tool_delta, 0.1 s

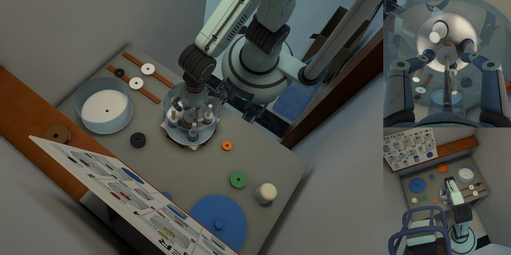R 45 798 431, 0 100 0, -60 0 -80, 63, tips 0 -40 146, 34 20 146, -34 20 147. Base. Camera 916, 5 91 42, 100 -6 0

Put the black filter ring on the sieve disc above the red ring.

R500500484500500500499t500500500i501500500m501500499 B500500500
